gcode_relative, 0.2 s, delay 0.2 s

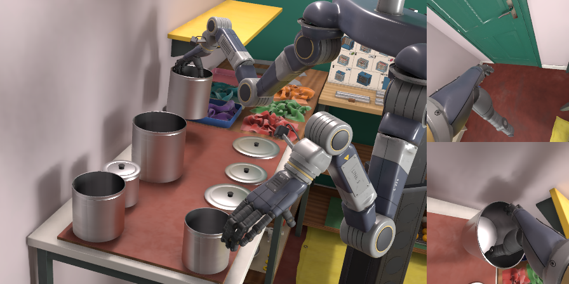R 255 -750 246, -7 7 -99, 49 -86 -10, 96, tips 18 -2 124, 22 131 106, 4 129 109, -13 130 105, -31 125 84. L 456 301 302, 0 0 -100, -98 -19 0, 96, tips 15 29 113, 21 -123 113, 4 -123 114, -13 -124 111, -29 -119 91. Base. Camera 896 1106 910, -34 -84 -42, -94 33 9

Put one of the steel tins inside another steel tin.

T1 G91 G1 X12.9 Y18.4 Z26.6 A0.0 B0.3 C2.8 S96.0
T1 M100 (index) -0.5 -1.0 0.6
T1 M100 (ring) 0.2 1.0 -0.1
